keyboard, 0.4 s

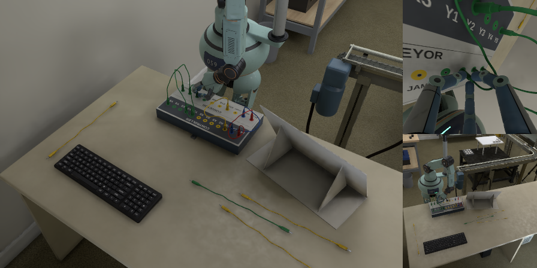R -18 1057 1298, -56 75 35, -53 -65 55, 11, tips 0 -16 147, 11 5 145, -11 6 145. Base. Camera 1147, 0 71 70, 100 0 0

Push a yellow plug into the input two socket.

> d2 r6 z6 index -2 -2 -1 middle 2 -1 -2
